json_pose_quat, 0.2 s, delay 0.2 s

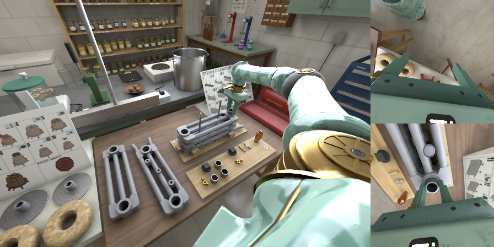R 399 -691 131, 1 1 -100, 94 -33 0, 32. L 298 399 289, -1 -1 -100, -1 100 -1, 110. Base. Head -46 40. Camera 137 -61 579, 53 -55 -65, -72 -69 0
{"right": {"position": [0.399, -0.691, 0.131], "rotation": [0.002, -0.816, -0.578, -0.006], "gripper": 0.032}, "left": {"position": [0.298, 0.399, 0.289], "rotation": [0.003, 0.004, -1.000, 0.003], "gripper": 0.110}, "base": [0.000, 0.000, 0.000], "head": [-0.804, 0.704]}

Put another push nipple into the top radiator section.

{"right": {"position": [0.399, -0.692, 0.125], "rotation": [0.002, -0.816, -0.577, -0.002], "gripper": 0.046}}
